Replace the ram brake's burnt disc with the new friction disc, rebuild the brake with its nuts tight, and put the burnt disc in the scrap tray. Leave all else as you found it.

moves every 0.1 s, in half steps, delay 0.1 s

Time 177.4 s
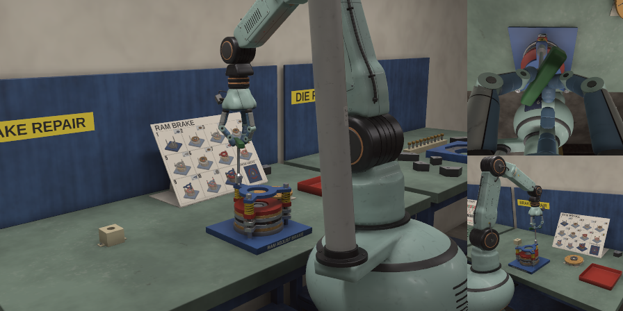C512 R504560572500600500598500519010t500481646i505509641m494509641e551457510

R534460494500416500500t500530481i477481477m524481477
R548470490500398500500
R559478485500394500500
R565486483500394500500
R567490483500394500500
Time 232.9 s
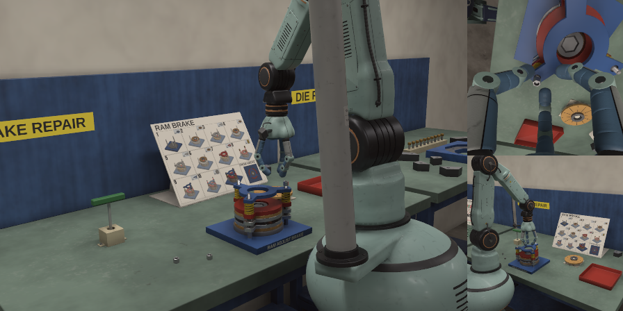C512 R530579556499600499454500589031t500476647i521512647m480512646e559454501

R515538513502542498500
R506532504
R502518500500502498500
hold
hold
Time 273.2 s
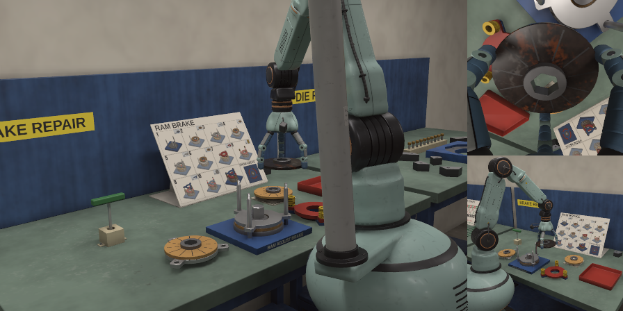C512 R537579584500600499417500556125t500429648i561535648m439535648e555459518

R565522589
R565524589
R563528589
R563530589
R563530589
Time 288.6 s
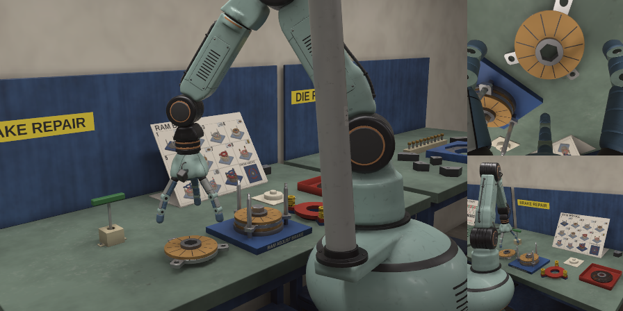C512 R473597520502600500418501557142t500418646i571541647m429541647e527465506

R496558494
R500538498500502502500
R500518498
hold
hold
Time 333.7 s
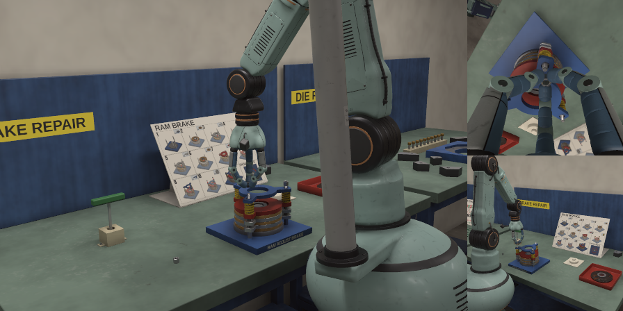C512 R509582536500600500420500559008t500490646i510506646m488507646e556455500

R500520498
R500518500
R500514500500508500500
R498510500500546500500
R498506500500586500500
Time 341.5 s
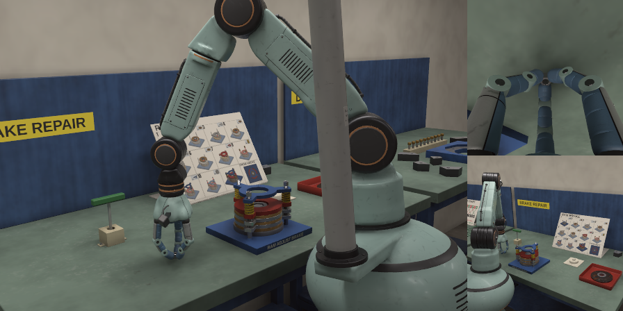C512 R463616512500600501419500558008t500489646i511506646m489506646e508478505

R539416556
R546420574
R552428581
R554436587
R557442591
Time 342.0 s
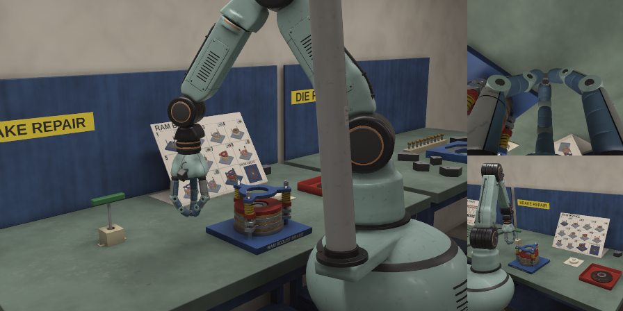C512 R474594528500600500419500558008t500489646i511506646m489506646e528465508

R559450593
R561456597
R561464597
R563470599
R557484589
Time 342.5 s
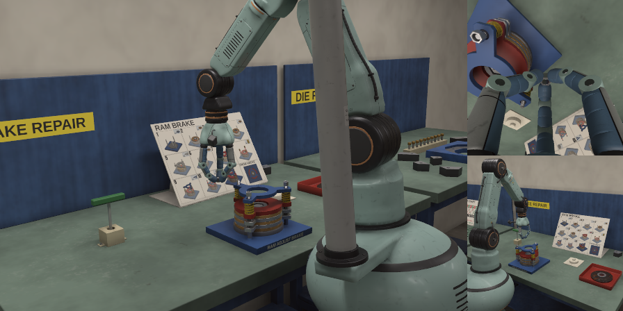C512 R491580553500600500419500558008t500489646i511506646m489506646e542460511

R548498576
R533512552
R518520531
R509518514500500500500
R502508506
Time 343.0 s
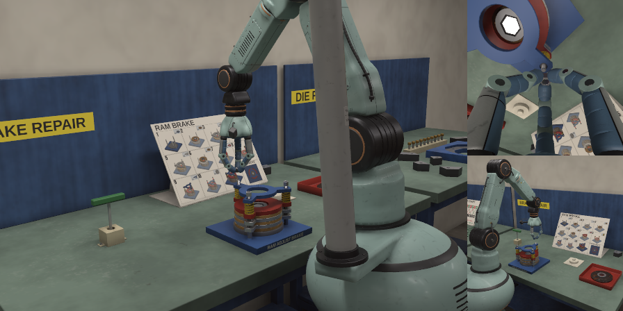C512 R502580570500600500419500558008t500489646i511506646m489506646e544461518

hold
R500502500
hold
R500506498
R500514496
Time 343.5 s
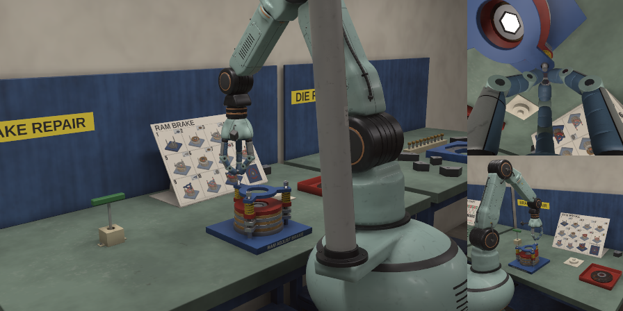C512 R502581571500600500419500558008t500489646i511506646m489506646e543462519

R502520496i489492493
R500520498
R500518500
R500516500
R500512498500524500500
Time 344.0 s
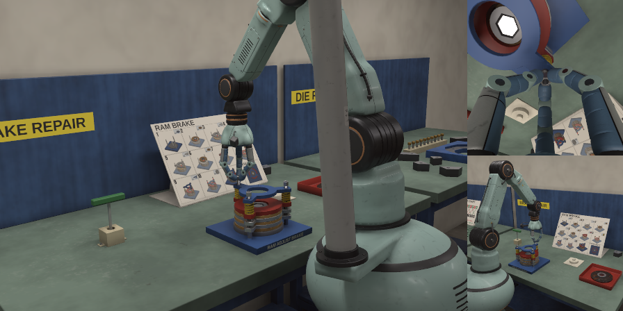C512 R503586570500600500419500558008t500489646i511506646m489506646e542463520

R498506498500568500500
R498502498500598500500
R498502498500606500500
R498504498500610500500
R496504498500610500500
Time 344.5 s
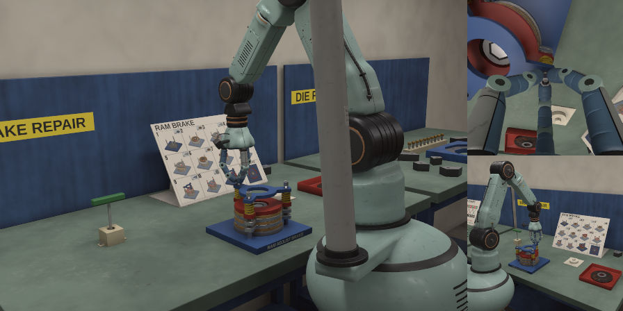C512 R502587570500600500469500595008t500489646i511505645m489506646e541463521

R496504498500610500500
R496504500500608500500
R496504500500608500500
R496504500500610500500
R496504500500606500500i488494494m512491493
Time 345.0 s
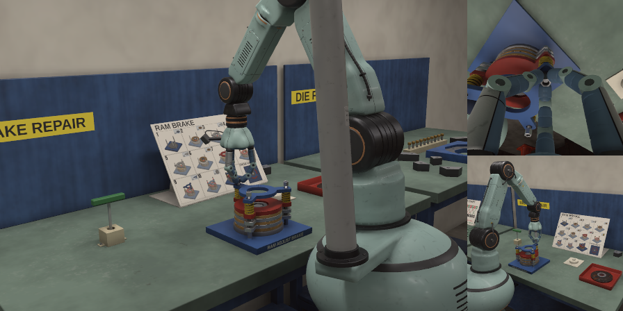C512 R502587570500600500565500576008t500490645i511506645m489507646e541464521

R498504502500606500500
R498504502500584500500
R498504500500540500500
hold
R498504500500502500500
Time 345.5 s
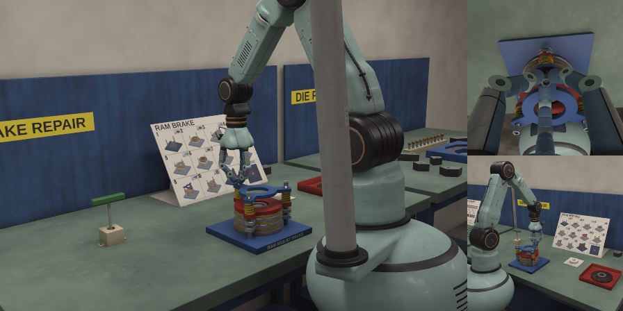C512 R502587571500600500600500508008t500490645i511507646m489506646e541464522

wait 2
Rt500504498i494496497m506495497
Rt500501500i499500500m501500500
Rt500498500i502501500m498501500
Rt500496500i503502500m497502500
Rt500488500i509505500m491505500
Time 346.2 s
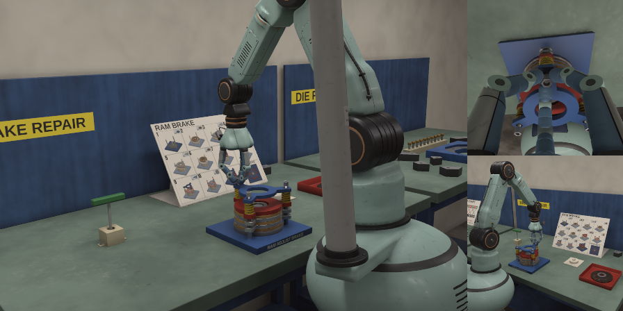C512 R502588571500600500600500507012t500488646i512508646m487508647e541464522

Rt500480501i518510500m482510500
Ri514508500m486508500
Rm492505500
Ri503501500m498501500
Rt500499500
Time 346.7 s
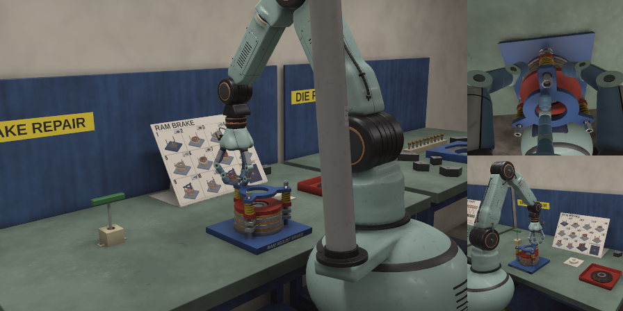C512 R502588571500600500600500507049t500468647i528517646m472517647e541464522

R500490500500498500500t500499500
R498474500500496500500
R482466495500478500500
R453468486500450500500
R423476480500430500500
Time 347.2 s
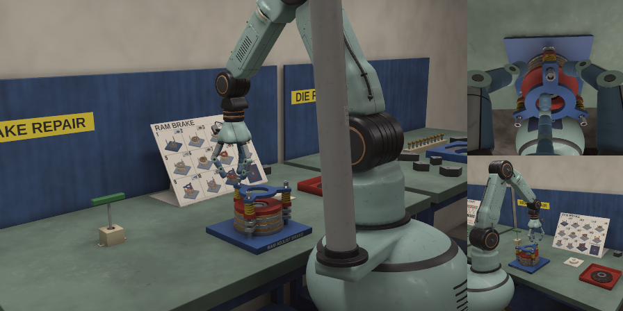C512 R499582570500600500598500520050t500467647i528516646m471516647e542463520

R401482473500424500500
R392488469500426500500
R388490470500428500500
R388494470498432500500
R386496468498432502500
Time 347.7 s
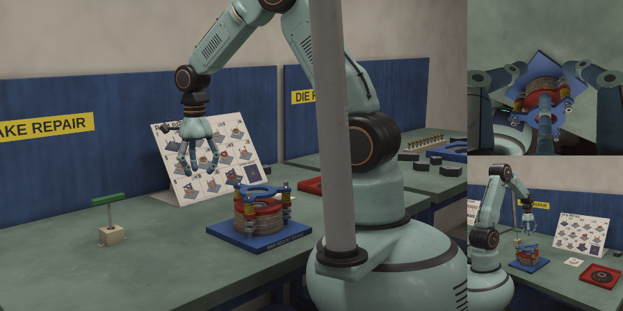C512 R471578563501600501562499579050t500467647i529516646m471516647e531467519

R388498470498434502500
R386498470500434502500
R386502470500434502500
R388504470498432502500
R390506469498430500500
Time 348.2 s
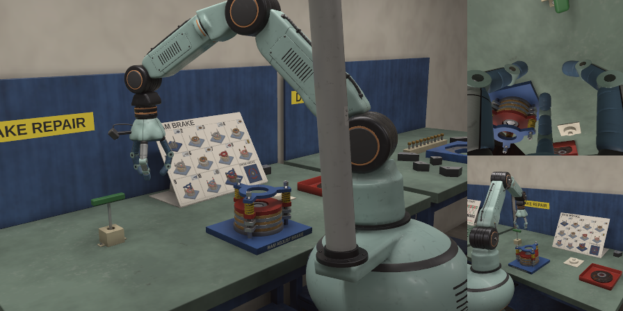C512 R440578555501600500503500600050t500467647i529516646m471516647e513478519

R394510471500430502500
R411514474500436502500
R433516481500444502500
R455516488500456502500
R476516493500466502500
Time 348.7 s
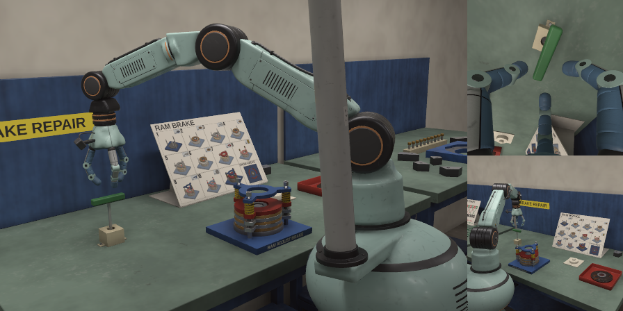C512 R416581548501600500446500584050t500467647i529516646m471516647e496497518

R488512497500478502500
hold
R500502500500498500500
hold
hold
R502510502498500502500
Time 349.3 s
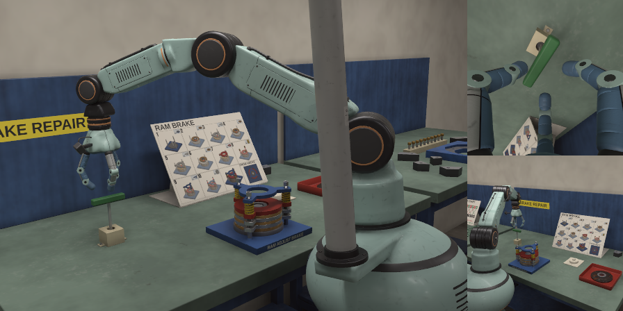C512 R413583548500600500435500576050t500467647i529516646m471516647e493501518

R504520502496500504500
R504528502496498504500
R502534502
R500530500
R500520500498500500500
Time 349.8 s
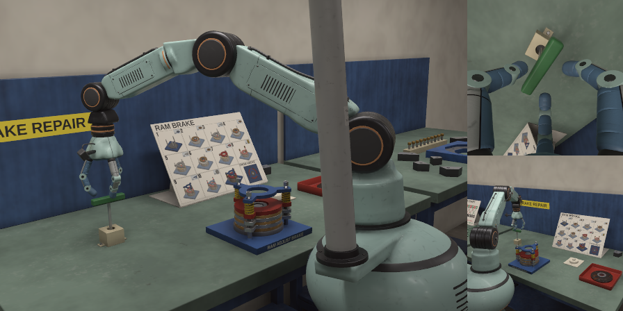C512 R414589548498600498434500575050t500467647i529516646m471516647e493501519

R500508500
hold
R500500500
hold
Rt500506500i496498500m505497500
Rt500512500i490495500m510494500
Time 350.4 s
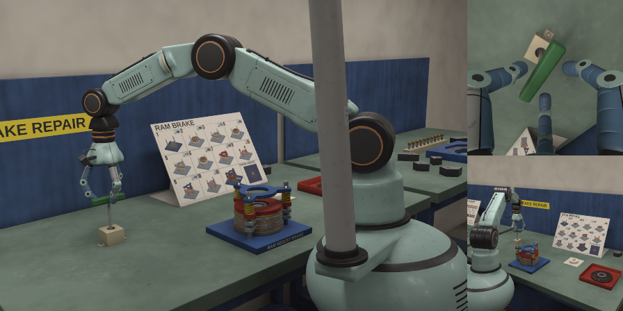C512 R414592548498600497434501575050t500467647i528516646m472516647e493502520

Rt500512500i490495500m510494500
Rt500512500i490494500m511494500
Rt500505500i491495500m505497500
Rt500499500i496497500m500500499
Rt500499499i495496499m498500499
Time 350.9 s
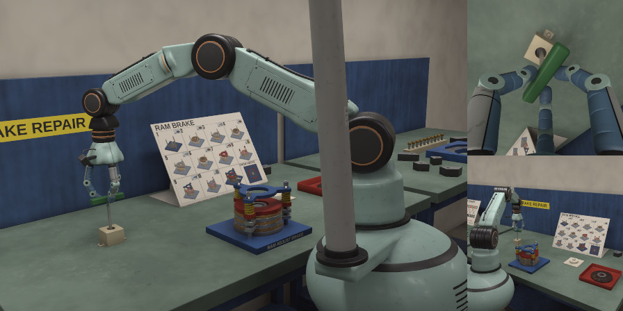C512 R414592548498600497434501575024t500480648i516511647m483511647e493502520

Rt500516493i487491492m516490492
Rt500528486i473483480m530482480
Rt500536477i466478467m538477467
R500498500t500535477i474478474m526478475
R498486498504500498500t500533479i478479478m521479479
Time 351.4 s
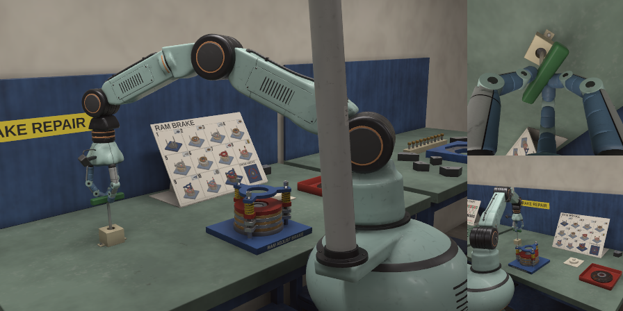C512 R414592548498600497434501575010t500481647i505509642m495509642e493502520

R494472496t500531480i480479480m519479481
R496456498504502498500t500531481i481479481m518479482
R506444504502508500500t500530482i483479482m517479483
R539440512498528502500i483479483
R573442522496550502500i484479484m516479484
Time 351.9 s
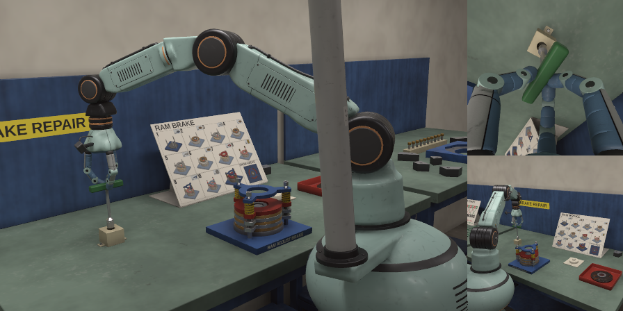C512 R415581548499600499439500579010t500481647i506508642m495508642e494499519

R596444529498558500500
R608448531500558498500i485479485m514479485
R612454530500556498500i486479485
R610458529498552498500m513479486
R612458530498552496500i487479486
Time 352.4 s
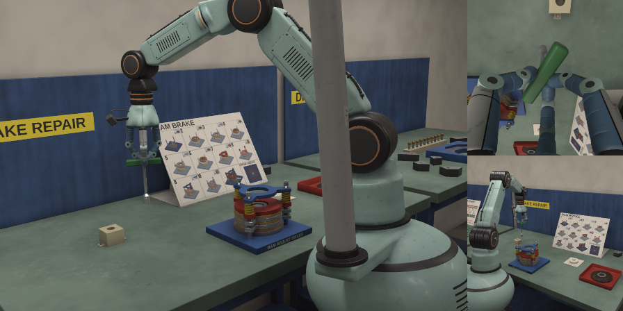C512 R442567555497600499487501599010t500481647i506508643m495508642e514477518

R612460530500550496500i488479486m512479487
R614460530500550496500
R614462528500550496500i489478487m510479488
R614466528500550496500
R614466530500552496500
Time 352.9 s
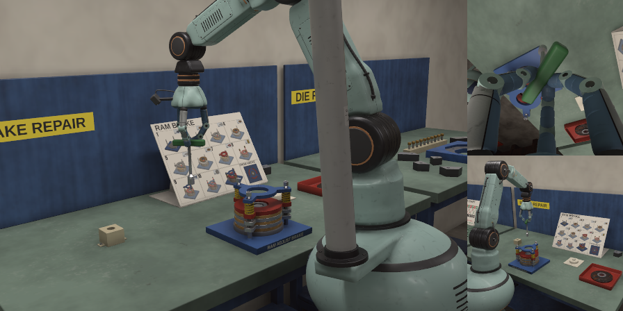C512 R473557563498600499534502594010t500481647i506508643m494508643e536463514

R612470530500552496500i491478488m509478488
R606476529500552496500
R587484522500548498500m508478489
R567494517502540498500t501531481i492478489m507478490
R543502512502534496500
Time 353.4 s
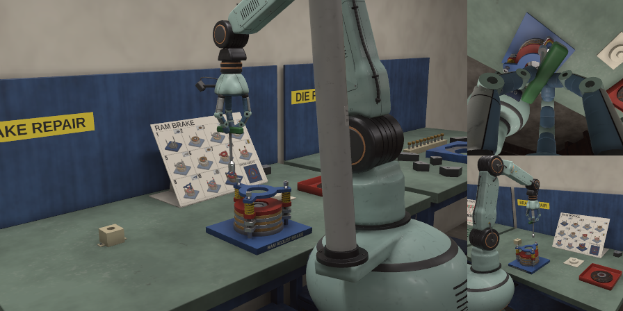C512 R501550570498600499573502568010t500480647i506508643m494508643e552456507

R522508507500526496500t501531481i493478490m506478490
R510506503500514498500
Rt501531481i494479490m505477490
hold
Rt501531481m504478491
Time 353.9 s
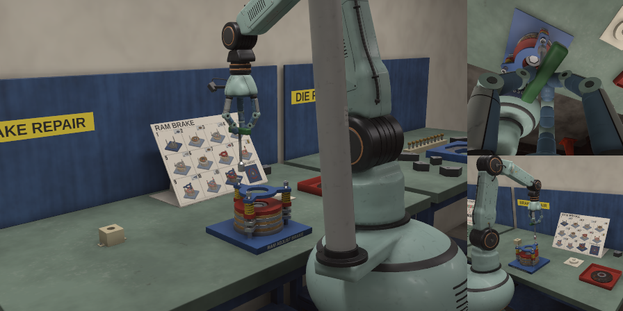C512 R506552571500600500583500556010t500480647i506508643m494508643e554456506

R498502500
R496510502502498502500t501531481
R494520502502498504500t501531481
R496520502502498504500t501531481
R496514502502498504500
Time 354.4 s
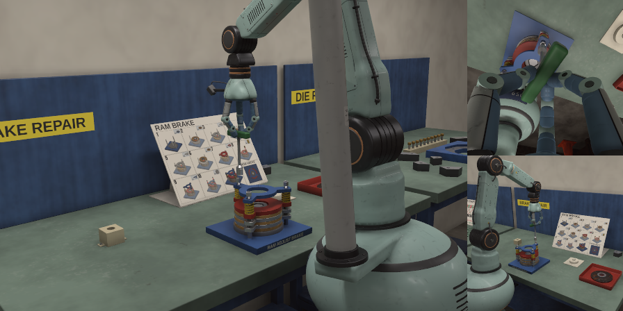C512 R505555571498600501582501557010t500480647i506508643m494507643e554456506

R498506500
hold
hold
R502502500
R502504502t501531480m503478491
R500506502
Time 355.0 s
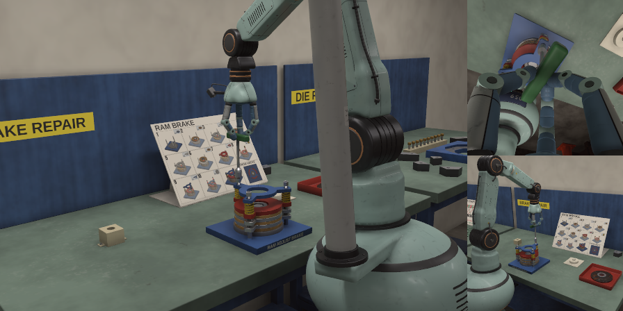C512 R505556571497600502582501557010t500480647i506508643m494507643e554456507

R498506500
R500508500t501533479m504478491
R500508500t501533479i493479490
R500508500t501534478i493478489
R500506498
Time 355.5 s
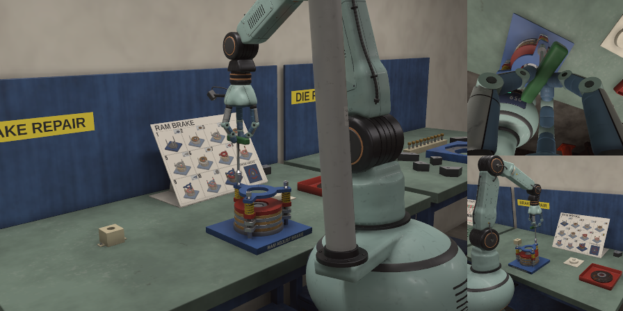C512 R505558572497600502582501557010t500480647i506507643m494507643e553456508

hold
R500500500t501533479
hold
hold
R500504502t501526485i492486492m505485493
R500508504498502498500t500509496i498495498m502495498
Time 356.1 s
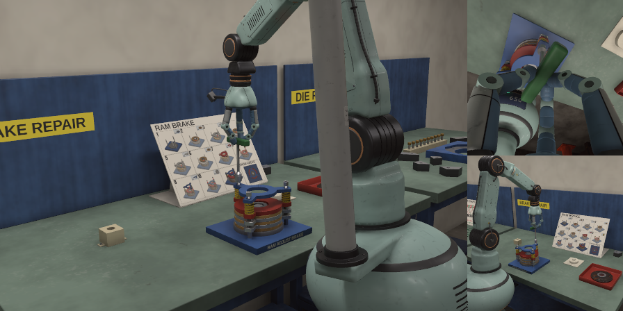C512 R504559572497600502582501557010t500480647i506507643m494507643e553457508

R500510504498502496500t500499500i501500500m499500500
R501508510498500496500t500497500i503501500m497501500
R502504542498490498500t500496500i504502500m496502500
R504504574500482500500t500485499i521510502m479510502
R518504581502478500500t500473497i531515503m470515503
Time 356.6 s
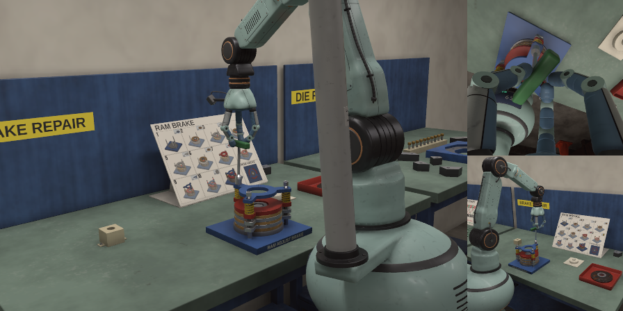C512 R505561578499600500580501561021t500471648i509510643m490509643e550458512

R535502566500478500500t500462495i540519502m465518503
R552500539500478500500t500466495i526513501
R559500511502478500500t500477496i514507500m486507500
R551500481502478500500t500490498
R536500458502478498500t500499500i501500500
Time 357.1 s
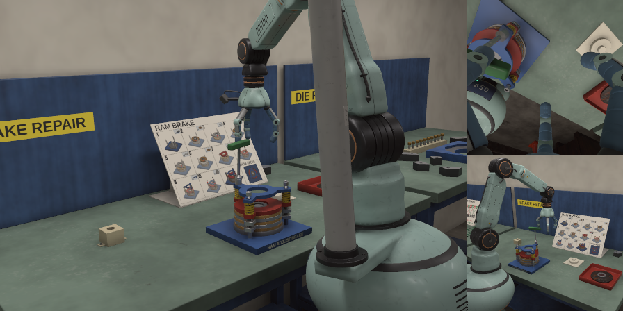C512 R517562589499600500565501576108t500426642i549529647m453528647e550460519

R509500441500476498500t500503501
R481498437500476500500t500506502
R453500450500478500500t500506503
R434500471500478500500t500507503
R424500502498478500500t500506502
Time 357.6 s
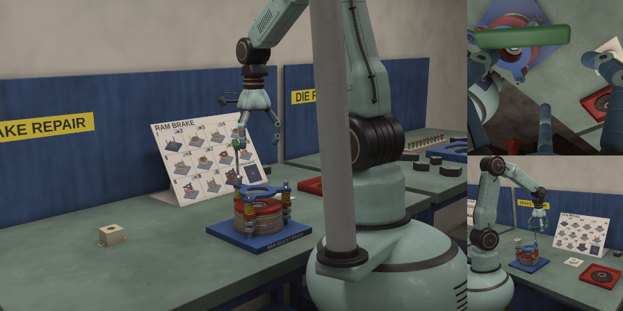C512 R513562575500600501547500588104t500434645i549529647m451529647e554457510

R427500528498478500500t500505501
R444500551500478500500t500504501
R465500568500478502500t500504500
R497500568500478502500
R525500559500478502500t500503500
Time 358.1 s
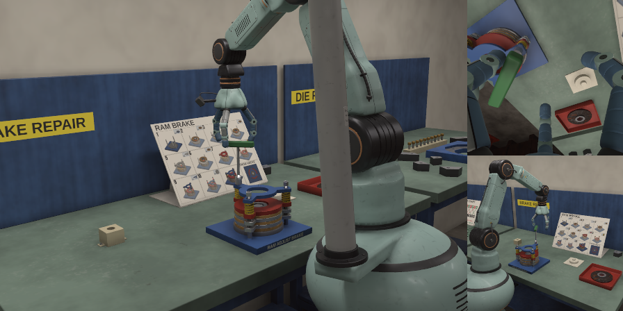C512 R498562587500600500527500596100t500440647i549529647m451529647e544462520

R544500536502478500500
R555500511502478500500
R551500479502478500500
R540500454500478500500
R513500437500478500500
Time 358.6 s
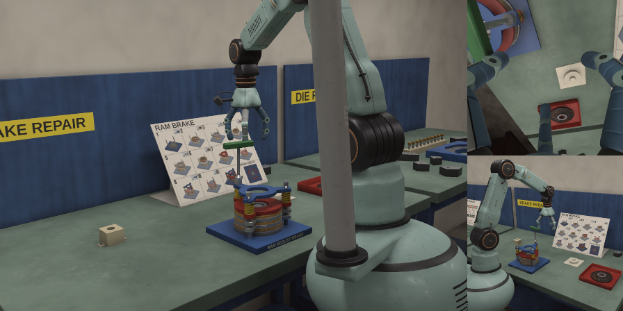C512 R511562590499600500506500600098t500443647i549529647m451529647e548462522

R485500435500478500500t500499500
R455500442500478498500t500498500
R434498461500478498500
R425500490498478500500t500497500
R425500518498478502500
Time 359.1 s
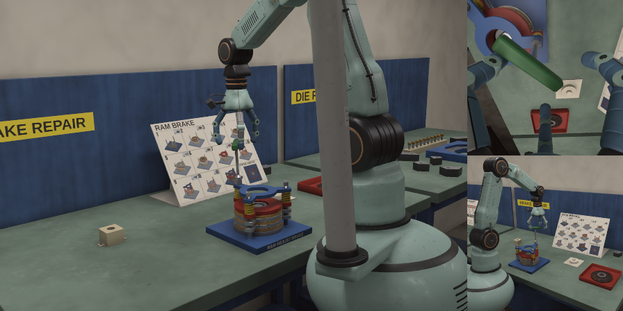C512 R501561576500600501485499599098t500442647i549529647m451529647e549459513

R442500541498478500500
R461500558500478500500
R493500562500478502500
R521500555500478502500t500502499
R544500534502478502500
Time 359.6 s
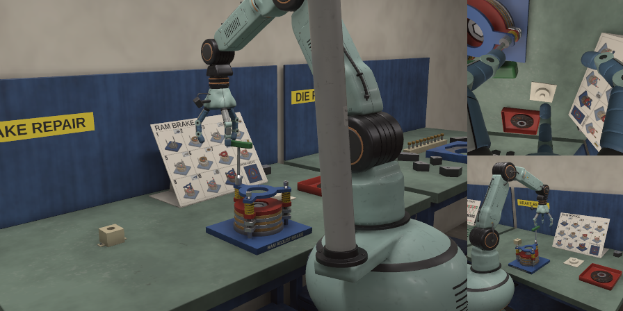C512 R491562589500600499464501593100t500439647i549529647m451529647e540465524

R555500509502478500500t500502500
R553500477500478500500t500501500
R544500452500478500500
R519500435502478500500t500499500
R490500428500478500500
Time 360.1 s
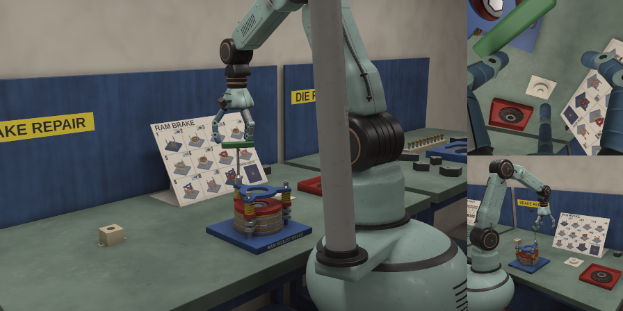C512 R504562585499600500446499584098t500443646i549529647m451529647e546462520

R463500436498478498500t500498500
R439500451500478498500t500498500
R429500478500478500500
R426500506498478500500
R442500533498478500500
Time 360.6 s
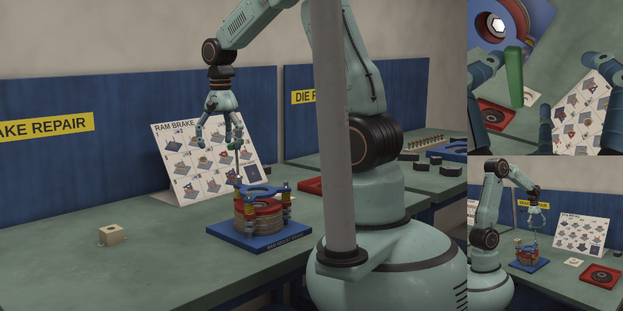C512 R490561573500600501429500570100t500440646i549529647m451529647e545460514

R461500552500478502500
R491500557500478502500
R521500553500478502500t500502501
R546500534500478502500
R559500509502478500500
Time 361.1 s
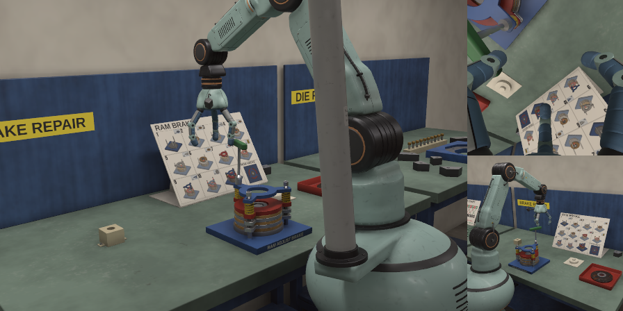C512 R486562586499600500416500554099t500441647i549529647m451529647e538466523

R559500477502478500500
R550500451500478500500
R527500433500478498500t500499499
R502500422500478498500
R472500427500478500500
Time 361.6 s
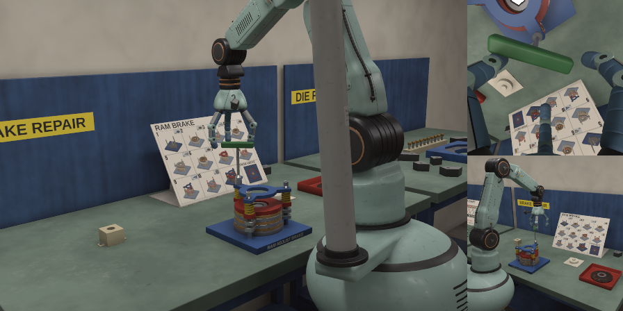C512 R498562575499600501406499535099t500442647i549529647m451529647e546460515

R449500444500478500500t500499500
R434500471498478498500
R430500498498478500500
R443500527498478502500
R464500546500478500500
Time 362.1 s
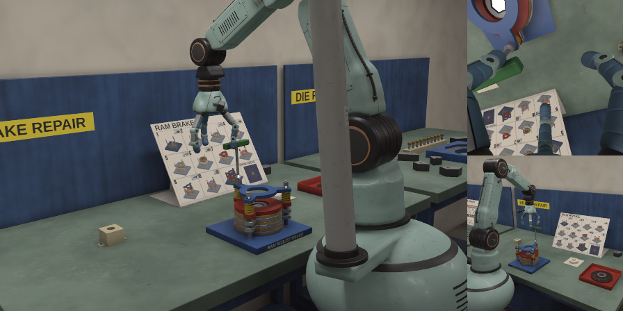C512 R483562567500600500401500514100t500440646i549529647m451529647e543460513

R495500554500478500500
R521500551500478502500
R548500536500478502500
R565500513502478500500
R567500481502478500500
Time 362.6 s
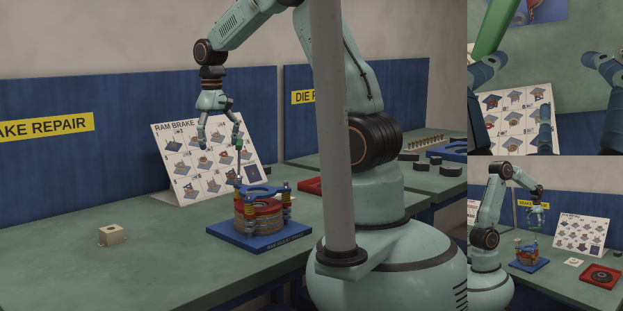C512 R487562578499600500400499493099t500442647i549529647m451529647e540463519

R560500453500478500500
R537500434500478500500t500498500
R516500429500478498500
R510500455500472498500
R509500490500468500500
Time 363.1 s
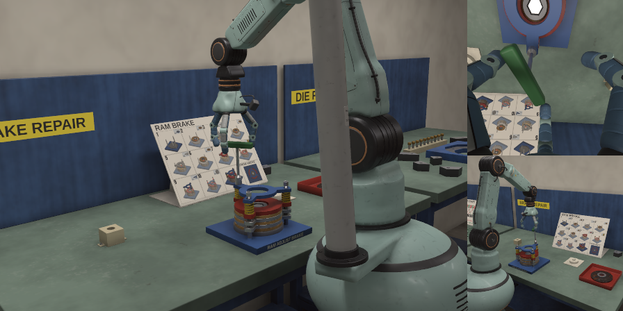C512 R498562564499600501404500471100t500440647i549529647m451529647e550457508

R506500506498480500500
Rt500503500
hold
hold
hold
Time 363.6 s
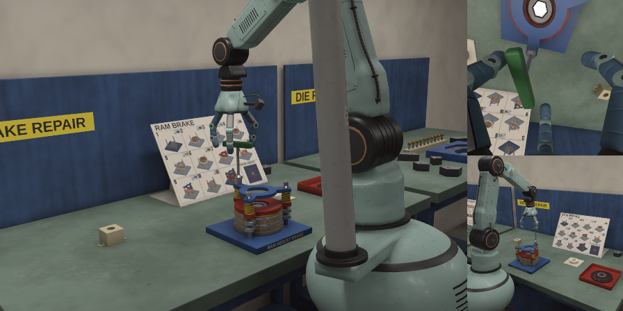C512 R499562564499600500409499459098t500442647i549529647m451529647e551457507

R512502505t500503500i497498500m503498500
R522502509t500512500i490494500m510494500
R516502507500512500500i490494500m510494500
R502502504500528500500t500508500i496498500m504497500
R488500505500562498500t500504500i496498500m504497500
